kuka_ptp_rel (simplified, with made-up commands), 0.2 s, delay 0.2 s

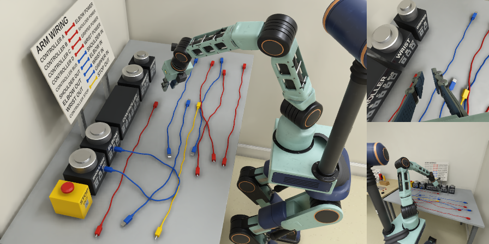R joints -47 23 -61 113 3 31 38, 539 -127 99, 33 -36 -87, -74 -67 0, 25. Torso joints 206. Base. Camera 188 1059 1055, 17 -71 -68, -97 -24 0

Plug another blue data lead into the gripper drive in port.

PTP_REL {A1 6.42, A2 2.15, A3 0.70, A4 -2.25, A5 1.92, A6 0.65, A7 -0.60}
